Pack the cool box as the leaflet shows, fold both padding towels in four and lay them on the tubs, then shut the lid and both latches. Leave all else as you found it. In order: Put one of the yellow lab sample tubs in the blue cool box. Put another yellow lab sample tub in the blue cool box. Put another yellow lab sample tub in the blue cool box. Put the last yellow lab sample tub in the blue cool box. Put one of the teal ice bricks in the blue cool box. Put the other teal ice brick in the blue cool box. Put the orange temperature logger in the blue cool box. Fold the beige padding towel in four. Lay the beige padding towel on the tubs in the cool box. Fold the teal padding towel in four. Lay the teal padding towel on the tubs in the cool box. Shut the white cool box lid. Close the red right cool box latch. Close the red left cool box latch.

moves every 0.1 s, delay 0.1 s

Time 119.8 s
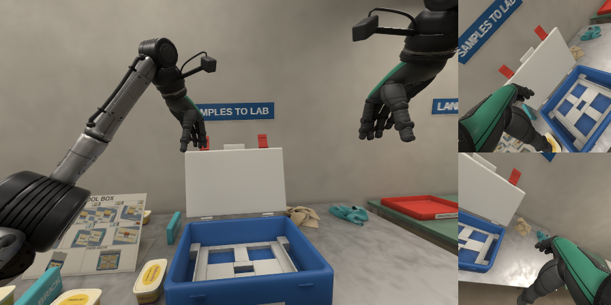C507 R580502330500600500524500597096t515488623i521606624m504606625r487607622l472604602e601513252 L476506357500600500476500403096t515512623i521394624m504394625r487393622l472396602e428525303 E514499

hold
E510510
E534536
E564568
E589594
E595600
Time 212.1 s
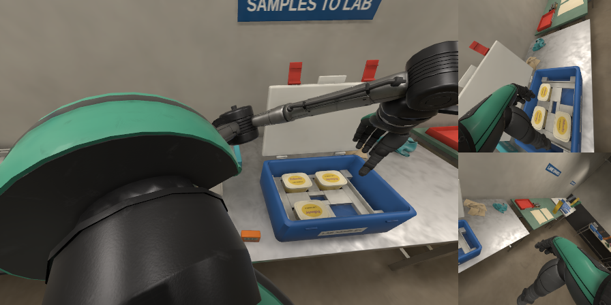C542 R644490247500600500588500547096t515488623i521606624m504606625r487607622l472604602e592498180 L584565316495600494431492428089t515506625i521402626m504401626r488400622l472402606e507557342 E562542

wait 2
L491500506500499500500t500504499i500495499m500495499r500496500l500495498e489495507
L481500513500498500500e476489514
L470500522500496500500e460480521
L463500528500495500500m500499500e450475521
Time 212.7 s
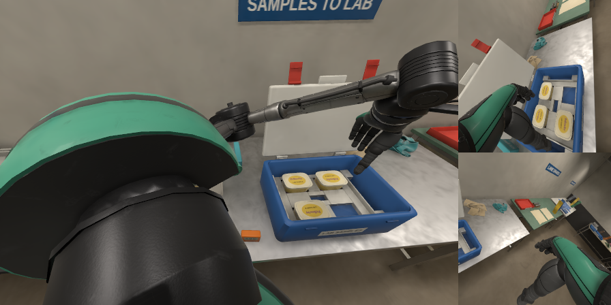C542 R644490247500600500588500547096t515488623i521606624m504606625r487607622l472604602e591498180 L580565318495600495432493427096t515508624i521398625m504398625r488397622l472399604e502555345 E562542

L460500531500494500500e446478517
L461500531500494500500
L463500530500495500500
L464500531500495500500
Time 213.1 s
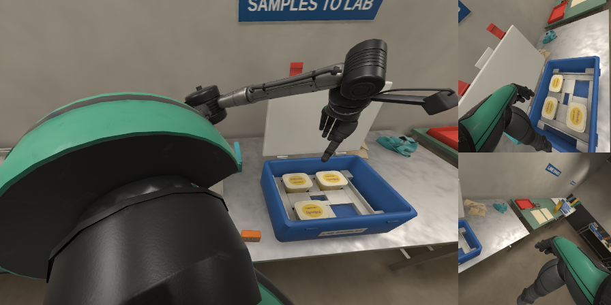C542 R644490247500600500588500547096t515488623i521606624m504606625r487607622l472604602e592498180 L565566330496600495438493422096t515509624i521397625m504397625r488397622l472397603e481546351 E562542

L462500532500494501500
L459500533500494501500
L458501533500495500500
L459502534500495500500
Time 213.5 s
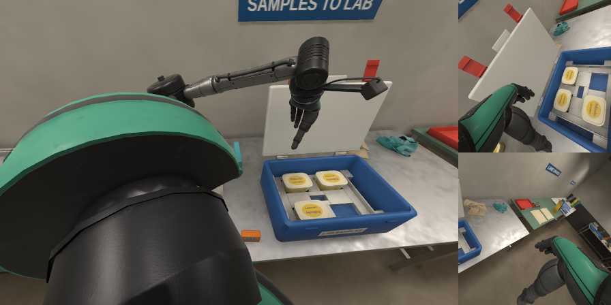C542 R644490247500600500588500547096t515488623i521606624m504606625r487607622l472604602e591498180 L549566343496600494445493417096t515509624i521397625m504397625r488397622l472397603e458539350 E562542

L461501533500494500500
L462501533500493500500
L462501533500492500500
L462501533499492500500
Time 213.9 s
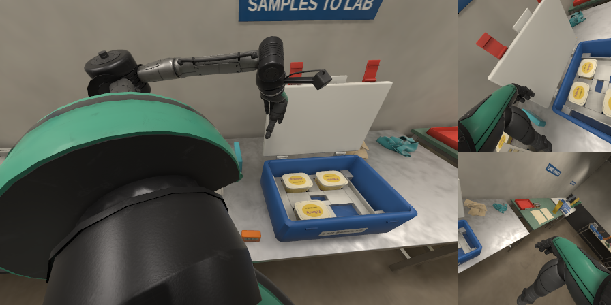C542 R644490247500600500588500547096t515488623i521606624m504606625r487607622l472604602e592498180 L533567357497600494451493413096t515509624i521397625m504397625r488397622l472397603e437524340 E562542

L463503533499492500500
L463505532500492500500
L463505533500492501500
L464504534500492501500
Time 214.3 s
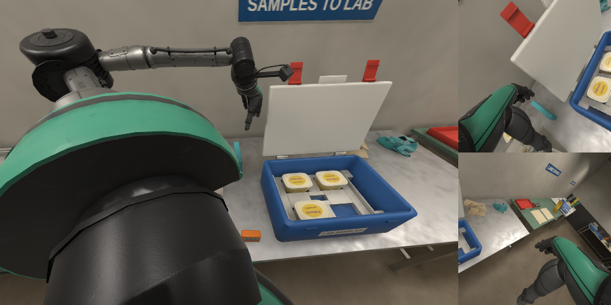C542 R644490247500600500588500547096t515488623i521606624m504606625r487607622l472604602e592498180 L517568370498600492462492408096t515509624i521397625m504397625r488397622l472397603e426516329 E562542

L463504534500492500500
L461505533500492500500
L461505531500492500500e491498488
L463506530500492501500e494501493
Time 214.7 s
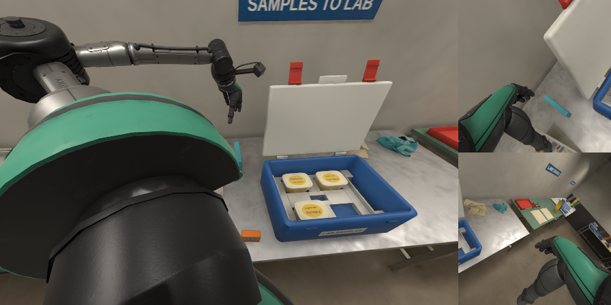C542 R644490247500600500588500547096t515488623i521606624m504606625r487607622l472604602e592498180 L502570384498600491472491404096t515509624i521397625m504397625r488397622l472397603e421512323 E562542

L463508531500492501500
L463510533500492500500
L462510534500492500500
L462510534501492500500
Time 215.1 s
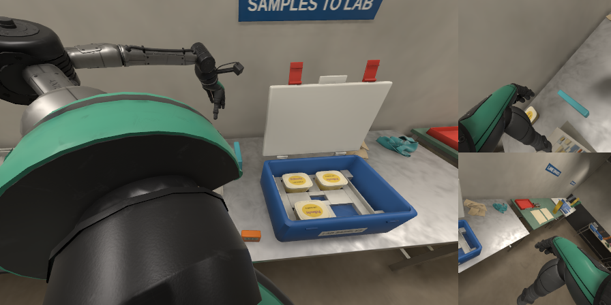C542 R644490247500600500588500547096t515488623i521606624m504606625r487607622l472604602e592498180 L487574397499600491483491402096t515509624i521397625m504397625r488397622l472397603e420513321 E562542

L463512534501493501500
L465513534501494501500
L467515533501494500500
L467517532501494500500
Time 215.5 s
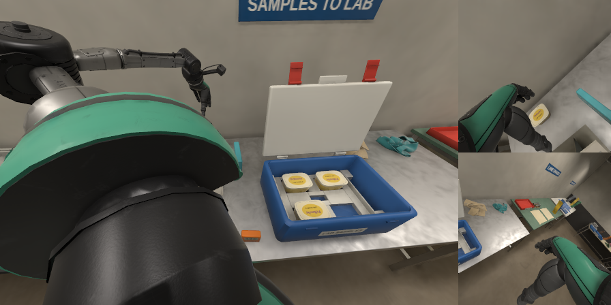C542 R644490247500600500588500547096t515488623i521606624m504606625r487607622l472604602e592498180 L471578411500600491493491401096t515509624i521397625m504397625r488397622l472397603e421514323 E562542

L467520531500494500500
L468523531500494500500
L470528529501493500500
L473533525501493501500
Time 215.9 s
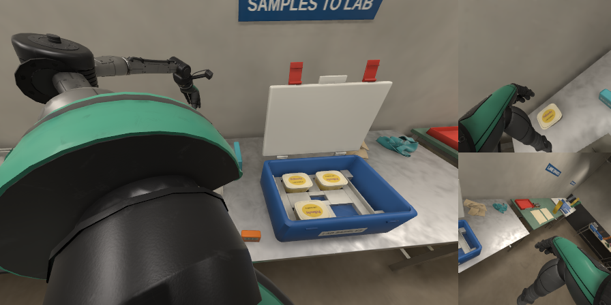C542 R644490247500600500588500547096t515488623i521606624m504606625r487607622l472604602e592498180 L457587424501599490502490401096t515509624i521397625m504397625r488397622l472397603e424519328 E562542

L480540518
L488545512
L495540507
L499530504
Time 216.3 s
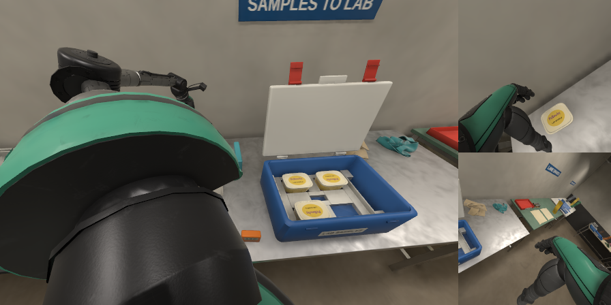C542 R644490247500600500588500547096t515488623i521606624m504606625r487607622l472604602e592498180 L448602432501600490508490401096t515509624i521397625m504397625r488397622l472397603e429525335 E562542

L501516501
hold
hold
hold
